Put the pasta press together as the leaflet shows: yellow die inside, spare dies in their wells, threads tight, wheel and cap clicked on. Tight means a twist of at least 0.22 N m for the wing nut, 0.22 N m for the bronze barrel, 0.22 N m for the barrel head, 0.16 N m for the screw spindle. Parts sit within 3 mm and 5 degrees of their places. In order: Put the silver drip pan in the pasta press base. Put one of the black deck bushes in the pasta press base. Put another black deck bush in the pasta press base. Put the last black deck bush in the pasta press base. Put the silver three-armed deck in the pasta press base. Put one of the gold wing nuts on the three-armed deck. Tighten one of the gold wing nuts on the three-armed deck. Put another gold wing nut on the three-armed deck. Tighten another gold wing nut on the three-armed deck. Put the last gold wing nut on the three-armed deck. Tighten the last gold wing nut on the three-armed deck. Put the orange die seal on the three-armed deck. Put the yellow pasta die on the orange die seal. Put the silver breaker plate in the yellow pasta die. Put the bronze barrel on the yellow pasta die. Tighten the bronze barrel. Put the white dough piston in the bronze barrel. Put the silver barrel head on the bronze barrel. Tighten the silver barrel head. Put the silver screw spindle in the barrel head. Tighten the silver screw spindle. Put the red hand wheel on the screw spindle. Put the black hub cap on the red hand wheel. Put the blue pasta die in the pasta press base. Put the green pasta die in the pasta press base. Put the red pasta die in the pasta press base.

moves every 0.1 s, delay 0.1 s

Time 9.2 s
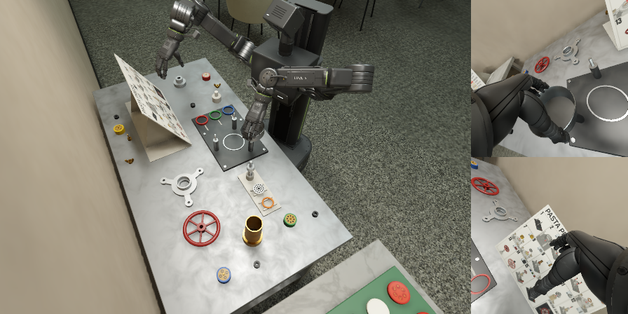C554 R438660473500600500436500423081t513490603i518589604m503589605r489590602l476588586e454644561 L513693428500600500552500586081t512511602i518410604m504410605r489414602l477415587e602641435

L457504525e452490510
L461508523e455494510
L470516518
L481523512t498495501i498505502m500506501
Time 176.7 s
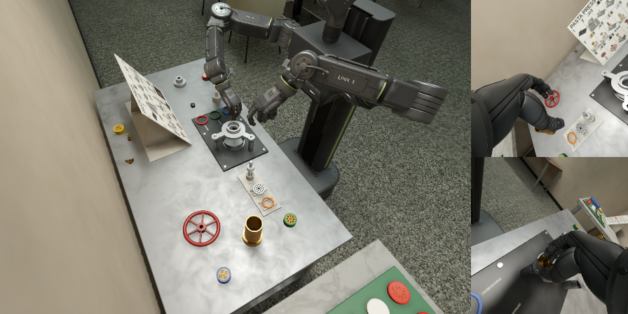C554 R498703459501600500569500427014t513522604i521550605m505548605r492534555l482533550e484644547 L521647394500600500595500532050t513492605i520429605m505429605r492466556l482467550e613613375

Rt501517496i498494498m500495497r500500497l500500498
Rt502521493i498491496m500492496
hold
Rt503516495i499491497m499493497r500500498l500500498
Rt503513496i499493498m499495498r500500498
Rr500500498l501500498
Rr500500498l501501498
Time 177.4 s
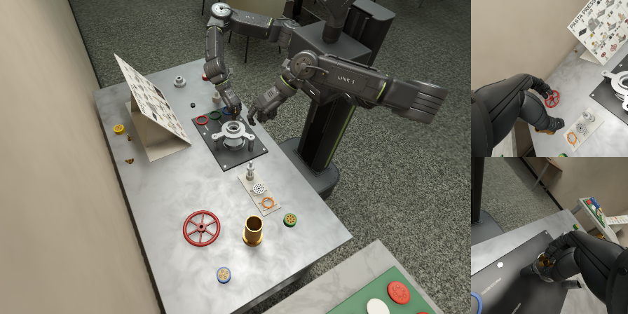C554 R498703460501600500569500427010t512525604i520549605m505547604r492533551l482533547e484644547 L521647394500600500595500532050t513492605i520429605m505429605r492466556l482467550e613613375

Rr500500498
hold
R501500500500502500500r500501498l500500498
R501500500500506500500
R501501500500511500500t503515495i499492497
R501501501500517500500t503517495i499491497m500495498r499501499l500501499
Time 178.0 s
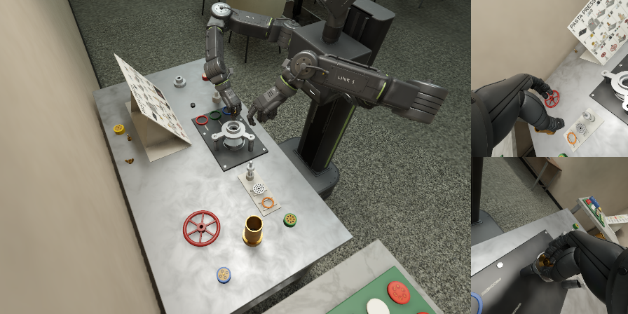C554 R498703460501600500566500425010t512525604i519549605m505547604r492534548l482534543e484644548 L521647394500600500595500532050t513492605i520429605m505429605r492466556l482467550e613613375

R501501500500522500500t503515495i499492497
R501501501500524500500t504517495
R501500500500525500500t505519494i498491497m500493497r500501499
R501500501500525500500t506520493
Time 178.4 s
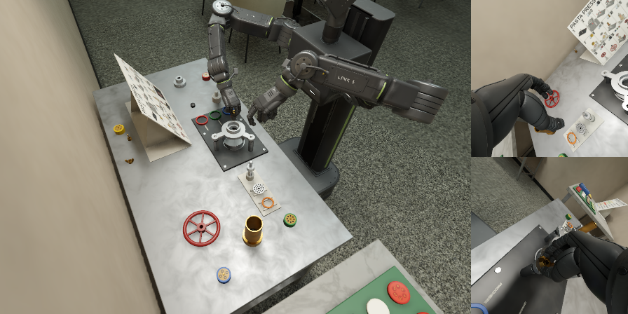C554 R498703460500600500551500414010t510526604i520549605m505546604r491535547l482535543e485642550 L521647394500600500595500532050t513492605i520429605m505429605r492466556l482467550e613613375

R501500501500526500500
R501501501500526500500i498491496
R501501500500526500500
R502500500500525500500
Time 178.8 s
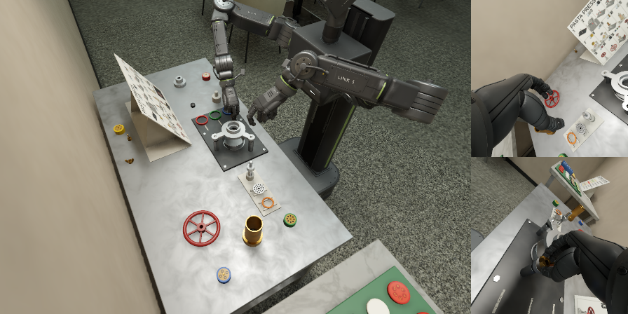C554 R498703460500600500522500402009t510526604i520549605m505546604r492536547l482535543e487637553 L521647394500600500595500532050t513492605i520429605m505429605r492466556l482467550e613613375

R502500500500525500500
R502500500500525500500t507520493
R502501500500526500500
R502500500500526500500
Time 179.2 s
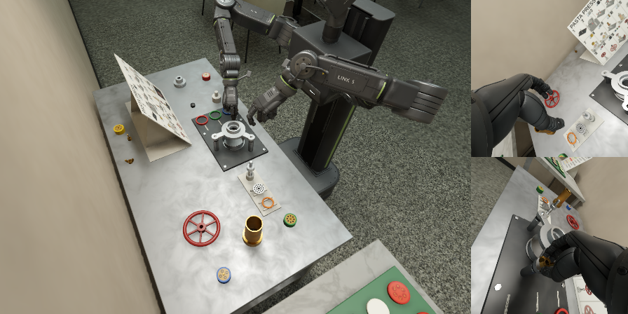C554 R498703460501600500498500400009t510526604i520549605m505546604r492536547l482535543e487634552 L520647394500600500595500532050t513492605i520429605m505429605r492466556l482467550e613613375

R502500500499526500500t508520493
R502501500499526500500
R502501500500525501500
R502500500500525501500
